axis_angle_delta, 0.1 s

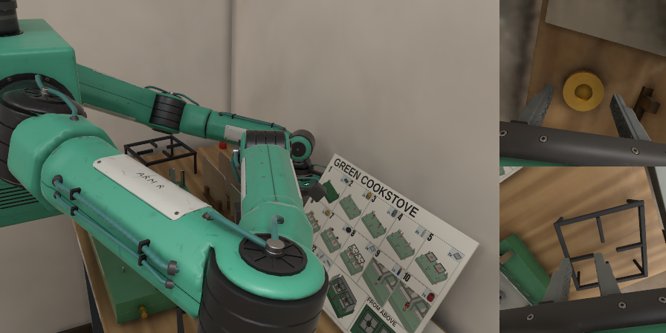R 391 -314 212, 0 0 -100, -35 -94 0, 30. L 710 -6 44, 0 -14 -99, -100 -4 0, 74. Base. Camera 32 -901 717, 45 79 -42, 87 -48 3

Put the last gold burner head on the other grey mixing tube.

right position: 0.0 0.0 0.0; rotation: -1.00 0.08 0.04 0.1
left position: 0.0 -0.3 -2.0; rotation: -0.20 -0.92 -0.34 0.1
base: 0.0 0.0 0.0
